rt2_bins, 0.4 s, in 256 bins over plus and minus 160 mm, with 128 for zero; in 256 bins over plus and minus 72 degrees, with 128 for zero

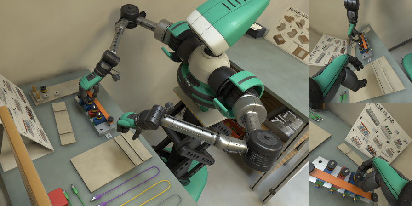R 499 -208 944, 1 1 -100, 100 2 1, 17, tips 15 29 125, 24 62 126, 7 60 125, -10 42 56, -22 42 51. L 446 92 1013, 1 -1 -100, -28 96 -1, 34, tips 15 -23 124, 23 -71 125, 6 -71 125, -10 -40 66, -21 -39 60. Base. Camera 800 638 1801, -46 -57 -68, -85 50 16

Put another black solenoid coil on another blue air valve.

0 128 128 122 128 128 128 248 128 123 130 128 130 129 128 129 129 128 128 128 128 128 128 128 128 128 128 128 128 166 128 128 128 128 128 128 128 128 128 128 128 128 128 128 128 128 128 128
